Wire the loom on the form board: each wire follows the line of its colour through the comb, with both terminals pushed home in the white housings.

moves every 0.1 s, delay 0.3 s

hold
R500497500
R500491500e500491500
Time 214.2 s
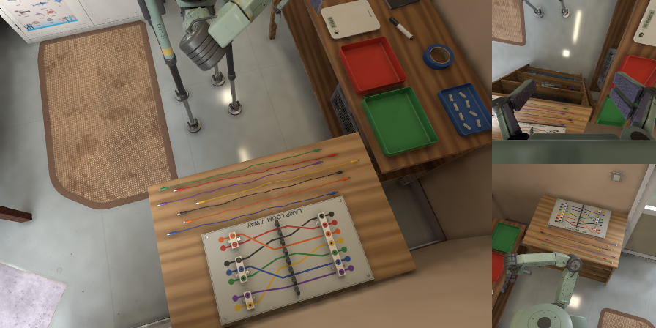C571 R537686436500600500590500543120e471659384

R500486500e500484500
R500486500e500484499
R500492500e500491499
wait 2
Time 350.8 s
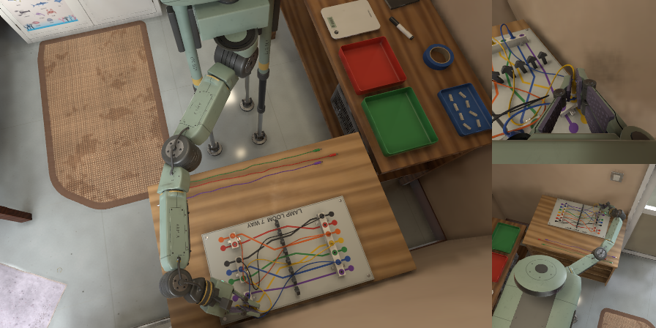C571 R503740223582550471466500406007e450713331

R489501500
R491503500
R498504500
R503504500
R505502500
R509500501
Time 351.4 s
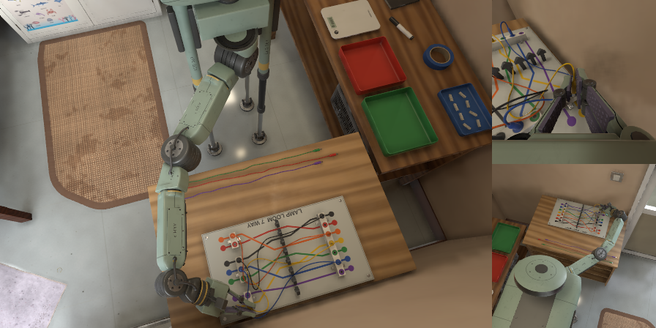C571 R499741223582550471466500406007e450713331

R512500502
R512500501
R508500501
R503497500
R497495500
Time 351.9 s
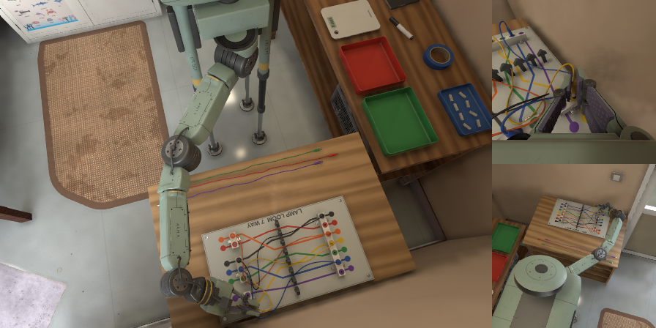C571 R503741223581550471466500406007e450714331

R494495499
R492497498
R495499499
R498501500
hold
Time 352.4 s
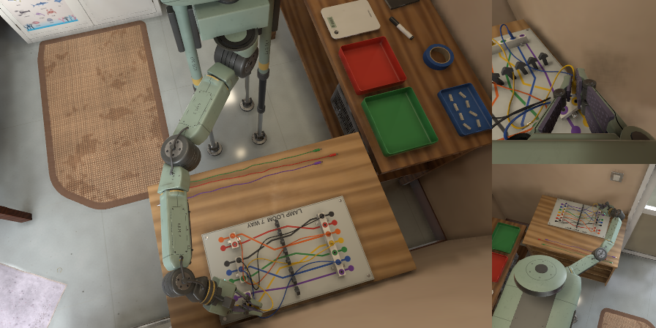C571 R504740223582550471466500406007e450713331

hold
hold
R500502499
R500505499
R500506499
R500505500
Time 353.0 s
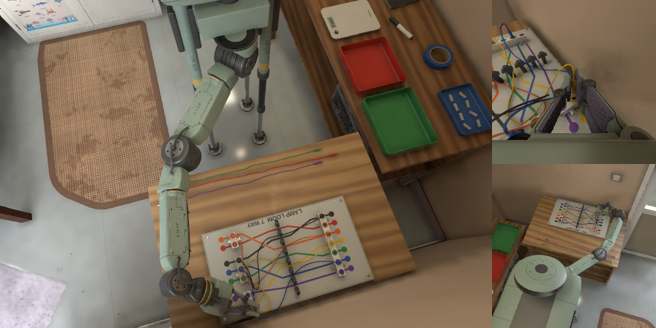C571 R502740223581550471466500406007e450713331

hold
hold
hold
R499503500
R498504501
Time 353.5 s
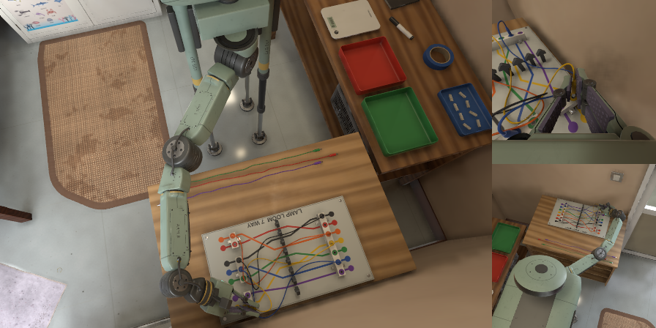C571 R502742222582550470466500406007e450714331

R498505501
R498505501
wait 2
R496504500
R494503500
R492502501
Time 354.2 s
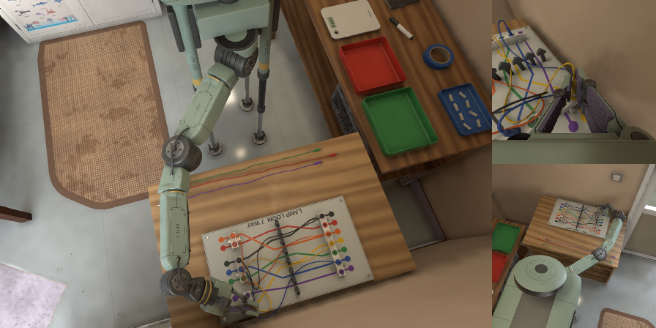C571 R502742223582549470466500406007e450714331

R491501502
R492501502
R493502502
R494503501
R495503501
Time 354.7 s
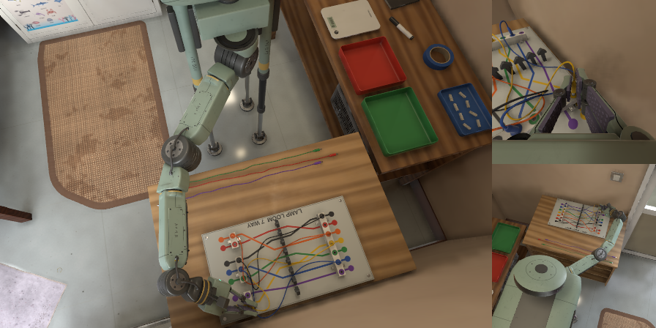C571 R500741223582549470466500406007e449714331

R498502500
R500501500
R500503500
R499505500
R499506500
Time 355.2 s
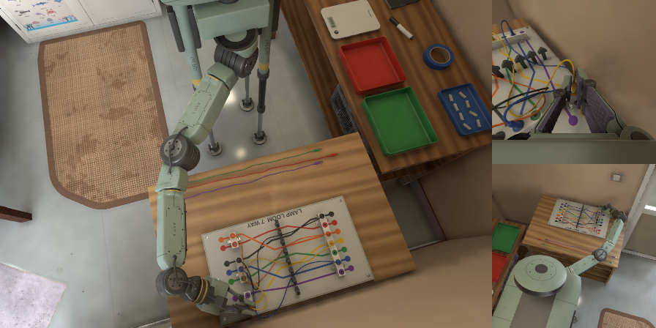C571 R500741223582549471466500406007e449714332

hold
hold
R499508500
R499511500
R499513500
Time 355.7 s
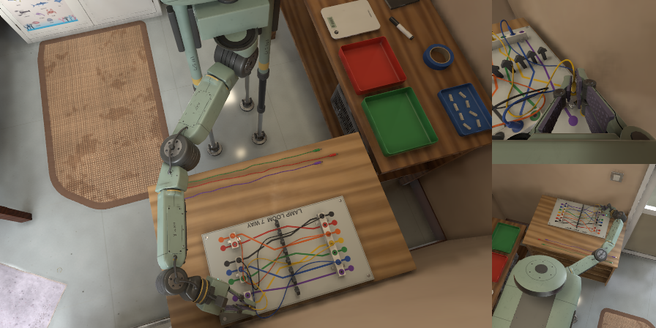C571 R500741223582549470466500406007e449714332

R499514500
R499515500
R499516500
hold
hold
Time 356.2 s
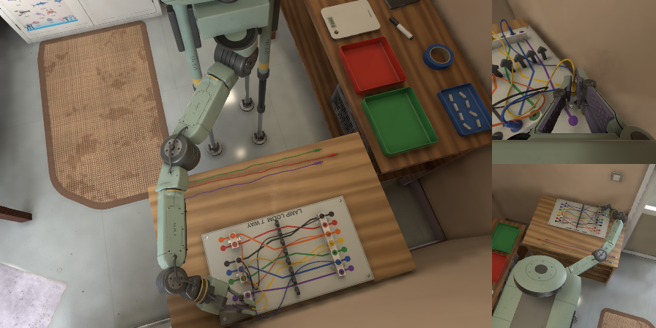C571 R500742223582548470466499406007e449715332

R499513500
hold
R499511500
R500505500
R500500500502500502510
R500499500501500501506
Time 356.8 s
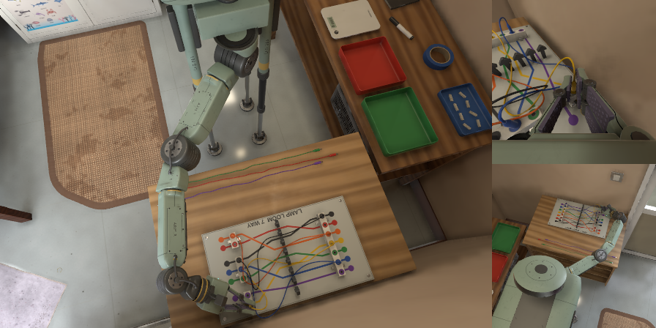C571 R500743223582548470466499406007e449716332

hold
hold
hold
hold
R501494499
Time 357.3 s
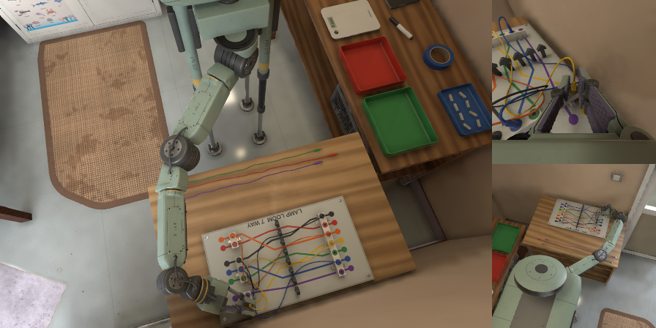C571 R500743223582549470466500406014e448715332

R501490498
R501492499
hold
hold
hold
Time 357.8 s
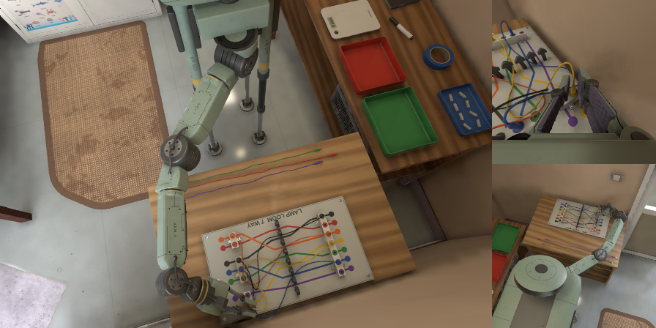C571 R500740223582550471466500406014e449714332

R500500500500500500486
hold
hold
hold
hold
hold
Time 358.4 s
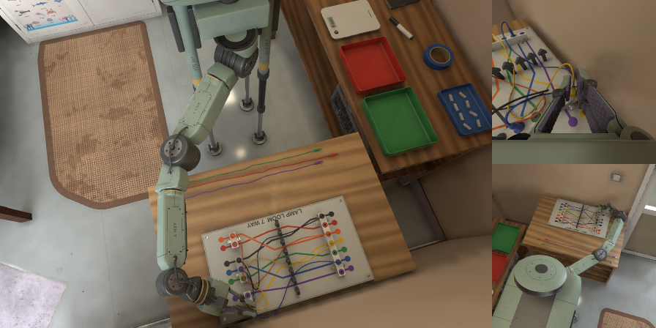C571 R500740223582550471466500406006e449713331

hold
hold
hold
hold
hold
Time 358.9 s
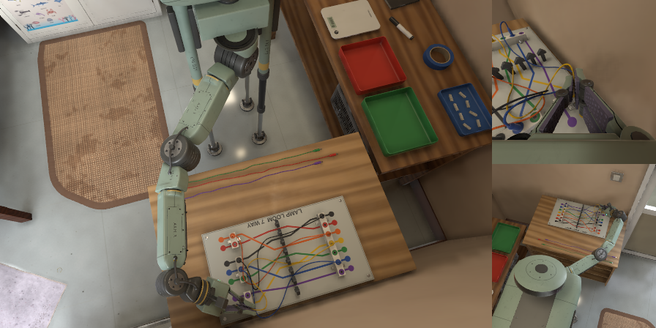C571 R500740223582550470466499406001e449713331

R500499501
R500498501
R500497501
hold
hold
R500499500500500500500
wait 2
R500499501
R500499501500500500513
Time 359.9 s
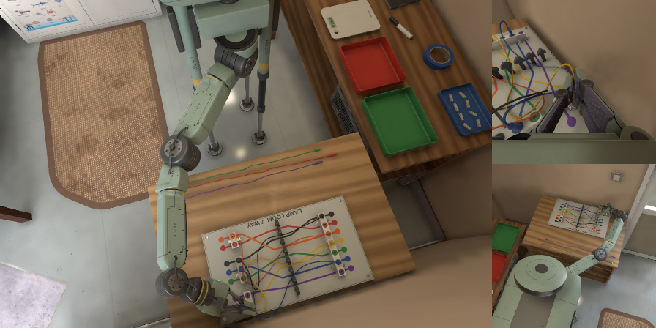C571 R500740222581550470466499406001e449713331

hold
hold
hold
hold
hold
R498498501
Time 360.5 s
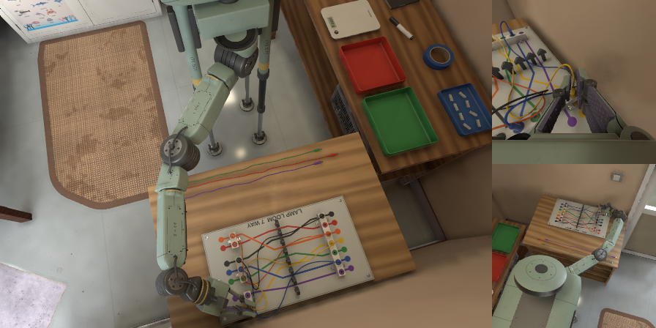C571 R500740223581550470466499406014e449713332

R494491503501500500500
R490485504
R488482505
R490486504
R494492502
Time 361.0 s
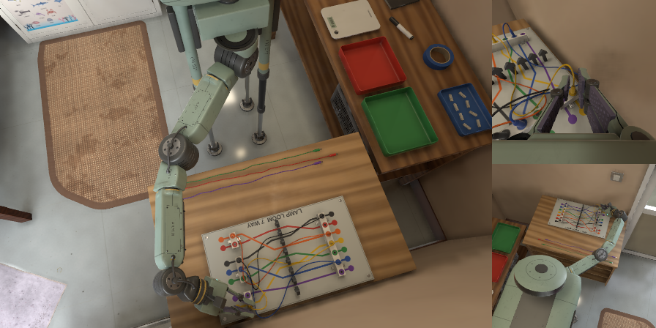C571 R497736224581550470466500406014e447711332

R499498501
hold
hold
R504508498
R509516496
R512519496
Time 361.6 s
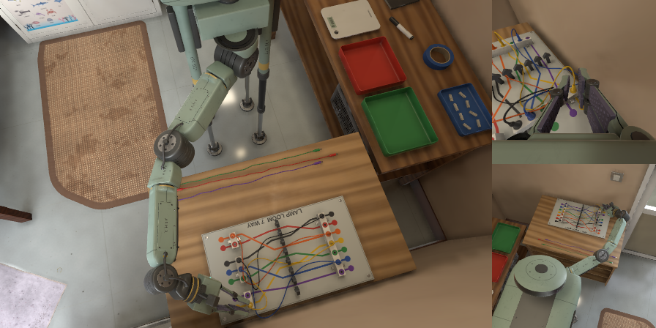C571 R495733225581550470466500406014e445710333

R510516497
R507511497
R505508498
hold
hold
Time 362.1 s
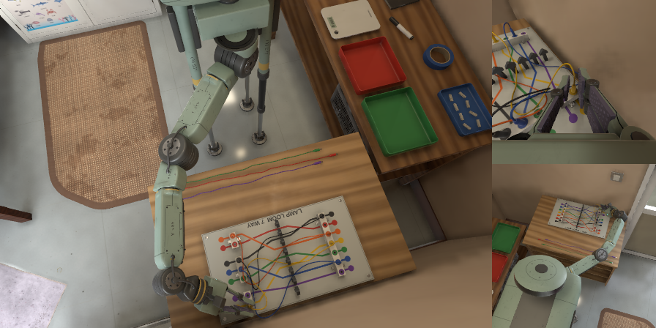C571 R499740223581550471466500406014e449713332

hold
R500500500500500500486
hold
hold
hold
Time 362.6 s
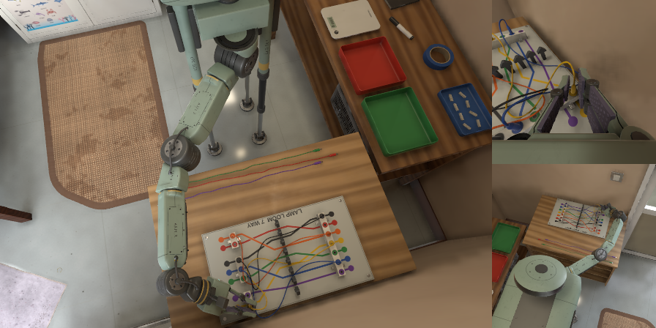C571 R500741223581550470466500406014e449714331

hold
hold
hold
hold
hold
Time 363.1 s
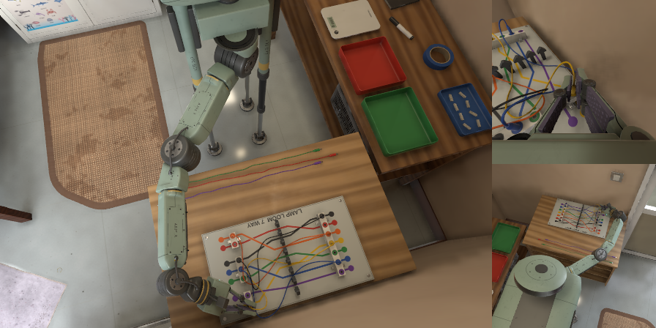C571 R500742223581550470466500406006e449714331

hold
R500506501
R500511501
R500515501
R500517501
R500518501
R501520501
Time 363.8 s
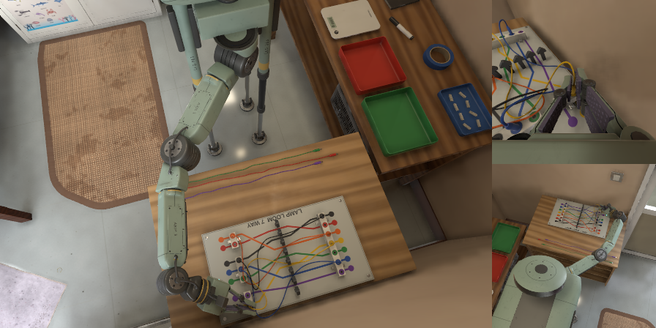C571 R500742223582548469466499406006e449715332

hold
hold
R501512501
R501505501
R501501501
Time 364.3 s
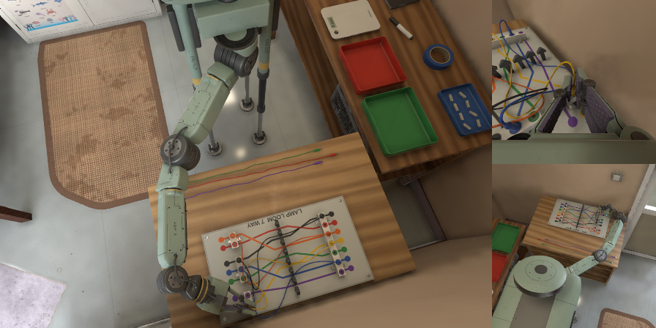C571 R500742223582547469465498406006e449716332

R501499501
R501498501
hold
hold
R500498501501500500510
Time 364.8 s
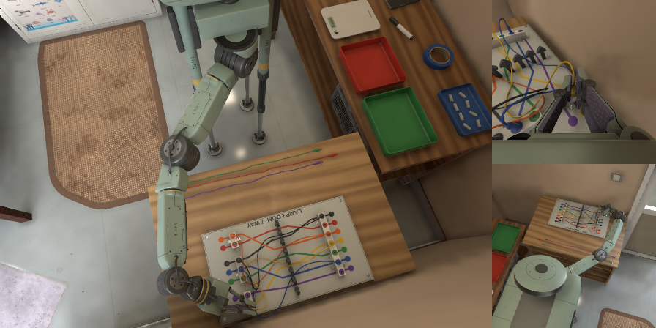C571 R500742223581550470466499406006e448714332

R500498501501500499508
hold
R501501500500500500500
R498497501
R493491502
R489486504
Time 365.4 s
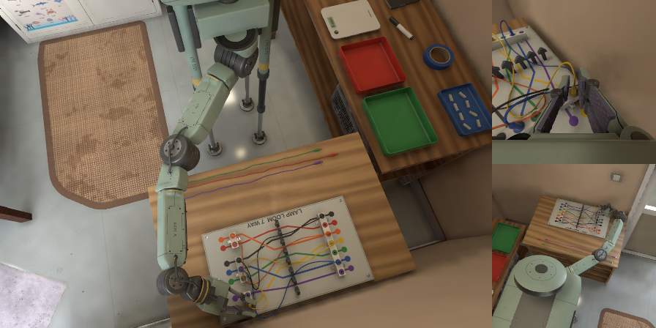C571 R500741223582550470466500406014e449714332

R488484505
R490487503
R495493501
hold
hold
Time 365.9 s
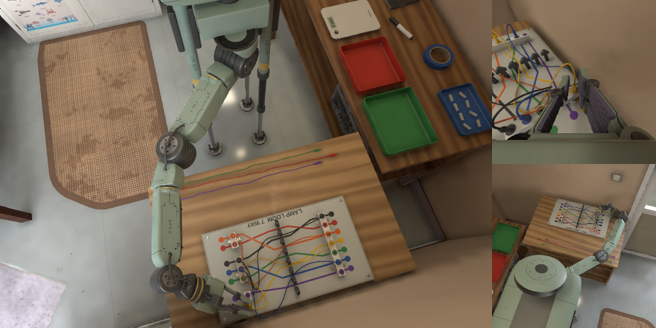C571 R495735225581550470465500406014e445711334

hold
R504487507500497505500
R508473514500494510518
R514469525500493514500
R519477534501492515500
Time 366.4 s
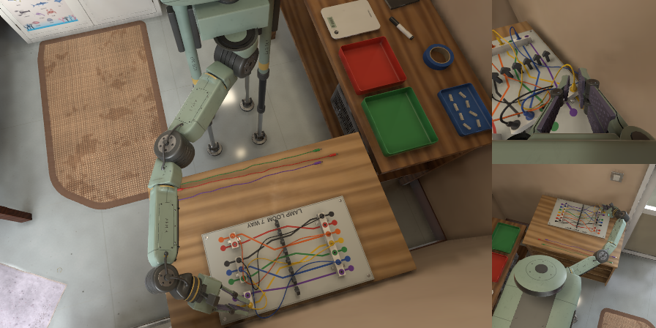C571 R495733226581552472467500406014e444709334

R523489541501492515500
R525498546501493514500
R526504547501493513500
R527506548501493512500e487480513
R527505548501493512500
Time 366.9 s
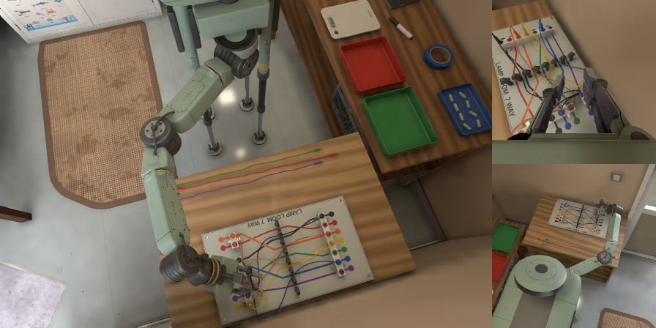C571 R505723242568571481480493402032e438698338

R526505547501493512500
R527505547502492512500
R527505547502493513500
R526504546501493513500
R526504546501493512500
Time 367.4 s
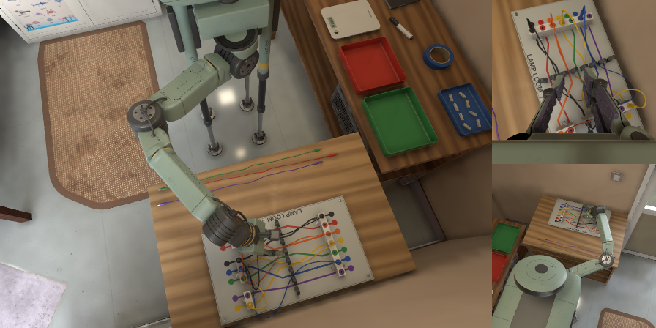C571 R519725268552585489494491401032e431688344

R527505547501493512500
R527505546501493512500
R527504548501493512500e522490488
R526504547501493512500e525503482
R527505547501493512500e530504479
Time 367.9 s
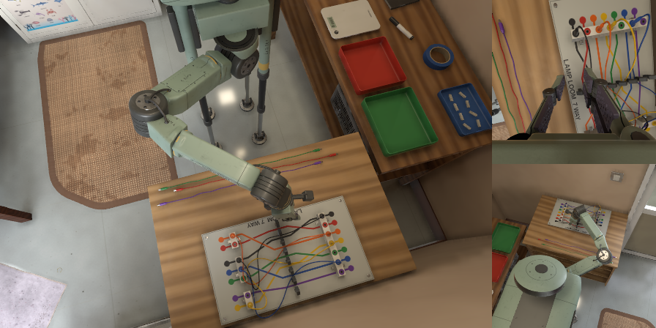C571 R534728294531595496508493401032e436675344

R527506547501494513500e536503478
R527509547501494512500e539503479
R526514544501495510500e539500483
R522520538501497506500
R519526533501498504500
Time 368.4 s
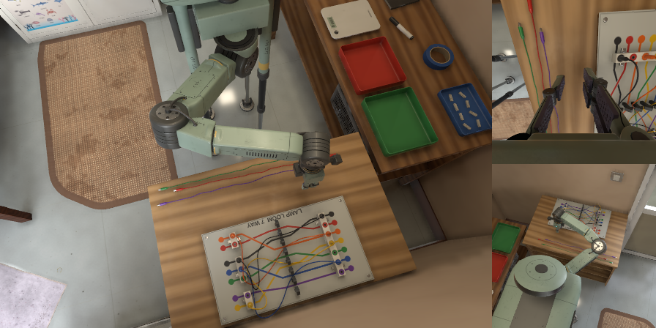C571 R550732322507600499523498403032e456673333

R514524525
R510518516
R504509508
hold
hold
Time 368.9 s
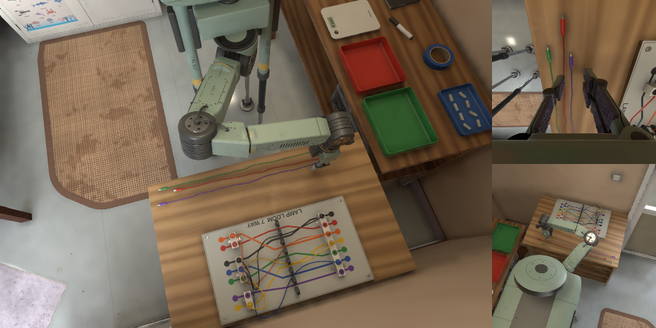C571 R559743337499600500526500403032e470674328

hold
R500508499500499500482
R500516498
R500518499
R500516499
R501513500
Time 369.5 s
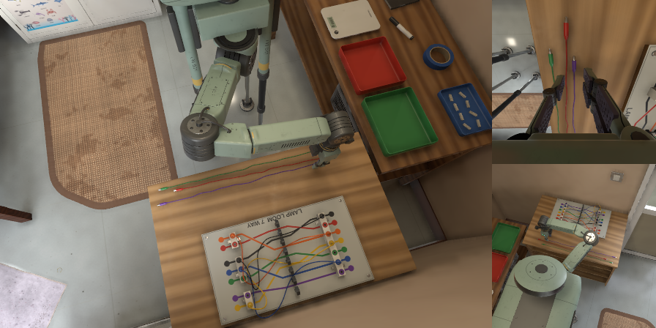C571 R559746338500600500526500404028e470676327

R500511500
R500506500
R500502500
R500503500
R500505500500500499485
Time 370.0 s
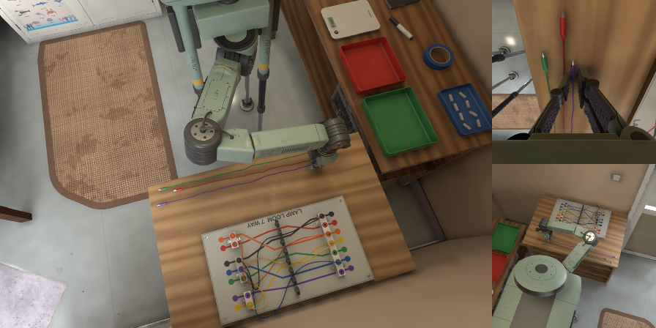C571 R559754338499600500527500404014e471679326

hold
hold
hold
hold
hold
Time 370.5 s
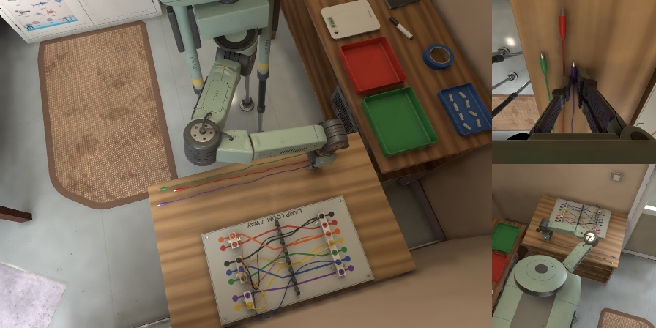C571 R559755338500600500527500404008e470680326

hold
hold
R500490497
R500479494500500501500
R502471488498499503500
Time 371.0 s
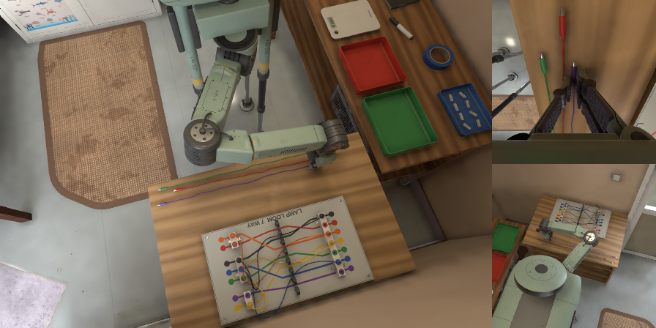C571 R559755338500600500527500404007e470680326

R505468481496496506500
R508465473495494509500e523489499
R509463466494493511500e529495497
R510466462493493512500e532489500
R510468458491492513500e535483503
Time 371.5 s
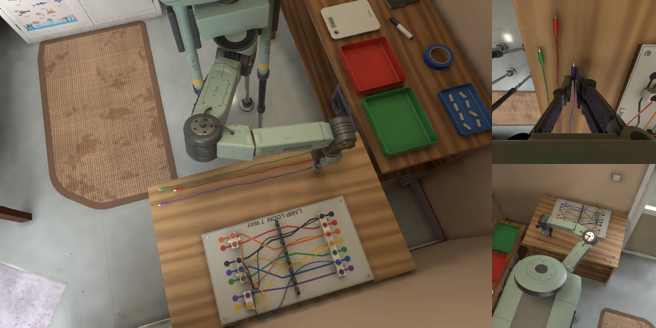C571 R560742331494600496530498405007e476673327

R510475455491492513500
R510482449491491514500
R509491447491491514500
R509496446490491513500
R509499445490491513500
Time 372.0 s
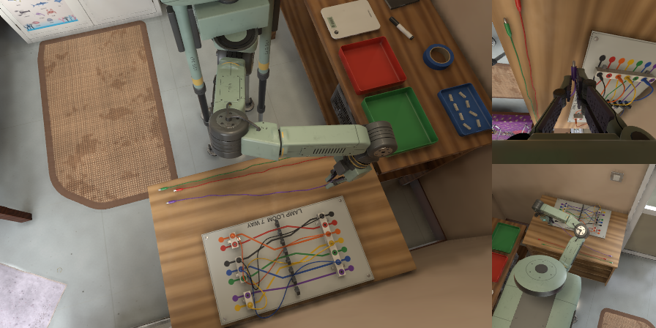C571 R566725309474595482544495410007e494667328

R509500446490491513500
R509501446490491513500
R509501446491491513500
R509500444491490514500
R509502445490490513500
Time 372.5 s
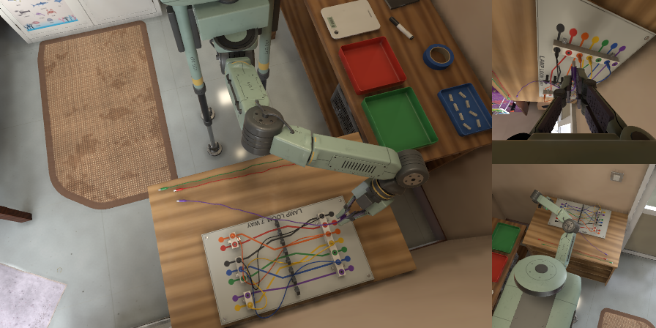C571 R570723282457583465558495418007e510668329

R506507450491491512500
R502515459493493510500
R496524470495495506500
R493531482497497503500
R491530489
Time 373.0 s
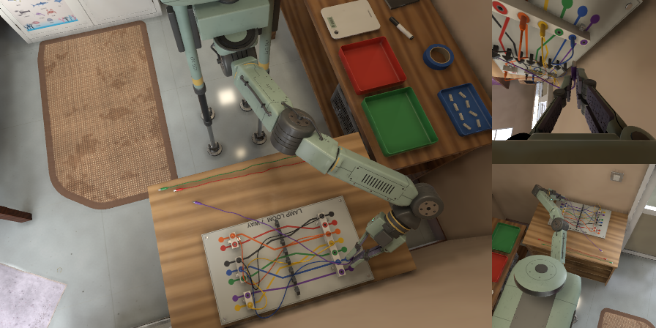C571 R574725252446564445571500429007e532682333

R492526493
R495517496
R499508499
hold
hold
